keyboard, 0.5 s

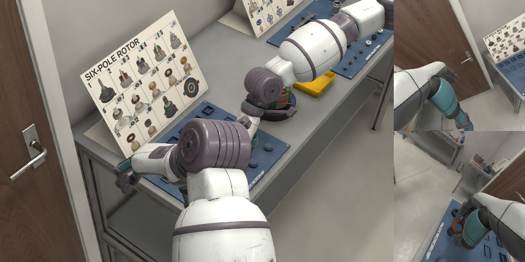R 122 1177 1005, 0 100 0, -66 0 -75, 40, tips 21 27 153, 34 88 154, 9 88 154. L -61 805 613, 0 100 0, 86 0 -51, 119, tips 21 14 152, 30 -130 154, 6 -130 154. Camera 1242, 0 72 70, 100 0 0

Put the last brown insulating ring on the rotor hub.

R> d18 r112 w46 x15
